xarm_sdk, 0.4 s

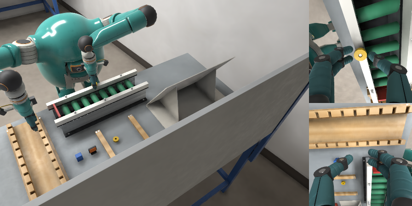R 481 -320 184, 1 0 -100, -100 -2 -1, 31, tips 0 -25 145, 12 24 146, -12 24 146. L 330 -1 127, -1 0 -100, 95 -30 -1, 32, tips 0 25 146, 12 -24 147, -12 -24 146. Base. Camera 1206 -263 984, -53 39 -75, 55 84 5
right.set_servo_cartesian([480.7, -320.4, 183.8, -179.5, 0.0, -89.1])
right.set_gripper_position(212)
right.move_thumb(0.0, -24.8, 145.5)
right.move_index(11.5, 24.0, 146.4)
right.move_middle(-11.5, 23.6, 146.1)
left.set_servo_cartesian([329.7, -1.2, 126.9, -179.6, -0.1, 72.6])
left.set_gripper_position(214)
left.move_thumb(0.0, 25.1, 145.8)
left.move_index(11.5, -23.7, 146.7)
left.move_middle(-11.5, -23.9, 146.4)
base.move(0.0, 0.0, 0.0)

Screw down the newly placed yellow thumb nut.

right.set_servo_cartesian([481.0, -320.2, 183.9, -179.5, 0.0, -89.1])
right.move_thumb(0.0, -24.7, 145.5)
right.move_index(11.5, 24.1, 146.3)
right.move_middle(-11.5, 23.4, 146.0)
left.set_servo_cartesian([330.5, -0.7, 126.9, -180.0, -0.7, 127.9])
left.set_gripper_position(145)
left.move_thumb(0.0, 19.1, 145.8)
left.move_index(11.5, -18.7, 146.7)
left.move_middle(-11.5, -19.9, 146.4)
base.move(-0.1, 0.0, 0.0)
